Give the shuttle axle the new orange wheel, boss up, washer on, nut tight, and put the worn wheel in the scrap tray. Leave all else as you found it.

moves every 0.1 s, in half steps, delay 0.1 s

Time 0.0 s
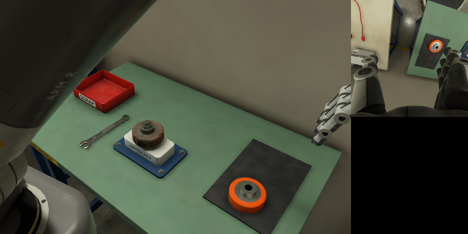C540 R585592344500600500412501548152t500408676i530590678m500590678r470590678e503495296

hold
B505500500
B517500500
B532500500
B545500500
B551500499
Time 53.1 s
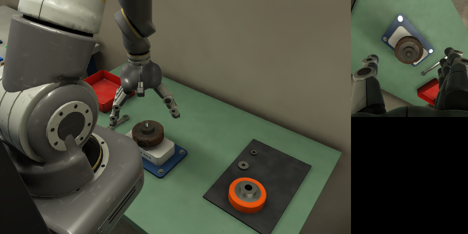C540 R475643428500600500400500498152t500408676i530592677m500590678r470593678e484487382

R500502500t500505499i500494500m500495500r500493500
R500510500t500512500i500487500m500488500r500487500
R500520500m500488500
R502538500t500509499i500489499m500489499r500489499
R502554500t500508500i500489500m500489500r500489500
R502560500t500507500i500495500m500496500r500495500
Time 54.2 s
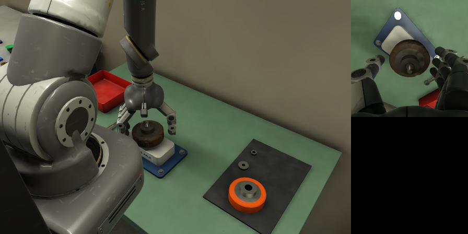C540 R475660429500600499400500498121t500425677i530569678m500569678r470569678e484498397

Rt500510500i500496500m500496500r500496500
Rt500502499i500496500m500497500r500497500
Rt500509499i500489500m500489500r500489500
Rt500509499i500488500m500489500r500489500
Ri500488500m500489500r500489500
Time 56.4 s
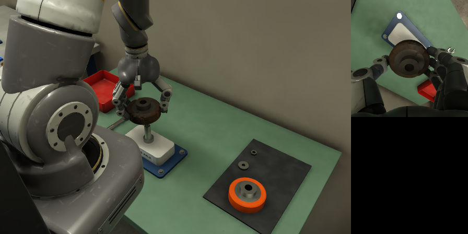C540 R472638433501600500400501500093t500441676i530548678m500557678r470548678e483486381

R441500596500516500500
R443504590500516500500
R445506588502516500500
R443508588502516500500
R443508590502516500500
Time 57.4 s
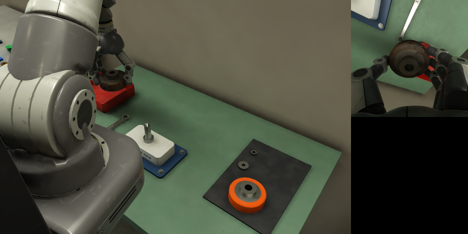C540 R441644483501600499405501532093t500441676i530548678m500557678r470548678e466510413

R445506590502516500500
R445506590504516500500
R446510586504516500500
R460526569502512500500
R475538547504508500500
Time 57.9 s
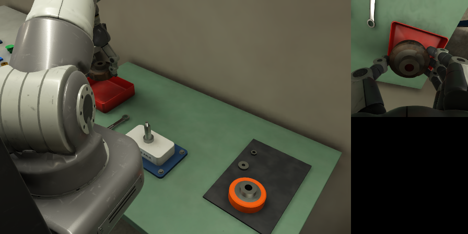C540 R425648507501600498411501546093t500441676i530548678m500557678r470548678e452532425

R491536522
R498522508
R502506502
hold
hold
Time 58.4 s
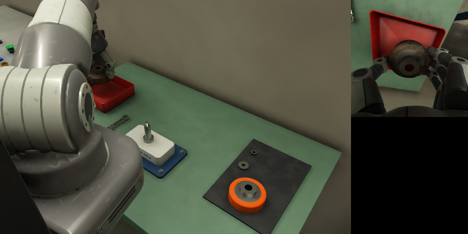C540 R421658514501600499413501550093t500441676i530548678m500557678r470548678e447545429

hold
hold
hold
hold
R502490498
hold
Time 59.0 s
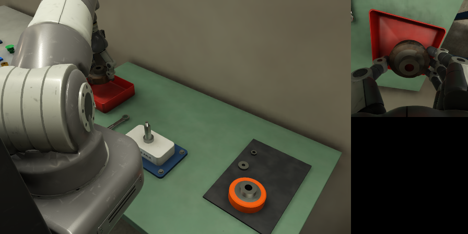C540 R421657514501600500413501549093t500441676i530548678m500557678r470548678e448544429

hold
hold
R504498492500498500500
R506504486500496500500
R507520482500494500500
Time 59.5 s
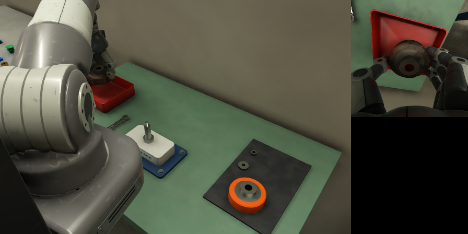C540 R422658513501600500413501548093t500441676i530548678m500557678r470548678e448543429

R507536482500494500500
R506550488
R504552496
R500540500
R498526500
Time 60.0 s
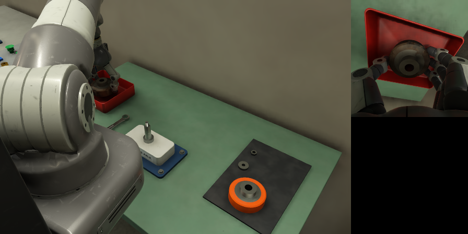C540 R423671510501600499411501546093t500441676i530548678m500557678r470548678e449548430

R500514498
R502508496
hold
hold
R500498498
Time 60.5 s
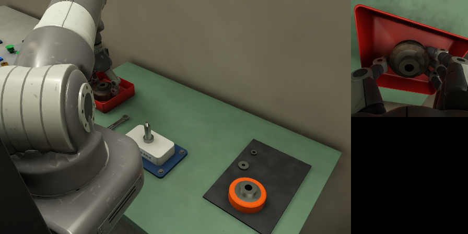C540 R423675510500600500411500546093t500441676i530548678m500557678r470548678e449552431

hold
R500494498
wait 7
Rt500521498i500489499m500485499r500490499
R500498498t500510500i500495500m500493500r500495500
Rt500499500i500501500m500501500r500501500
Rt500499500i500502500m500502500r500502500
Rt500498500i500503500m500503500r500503500
Rt500497500i500504500m500504500r500504500
Rt500491500i500514500m500508500r500514500
Rt500489500i500516500m500508500r500515500
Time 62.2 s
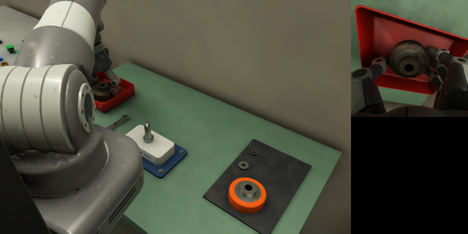C540 R423675510501600500411500546099t500438676i530551678m500560678r470551678e449552430

Rt500494500m500504500
Rt500499500
hold
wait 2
R500494500
R500482500
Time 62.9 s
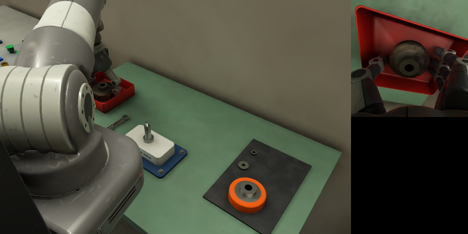C540 R423675510501600500411501546112t500431676i530567678m500567678r470566678e449552430

R500458500
R502432500
R512416490
R523412475498498500500
R541428457498496500500t500495500i500505500m500505500r500505500
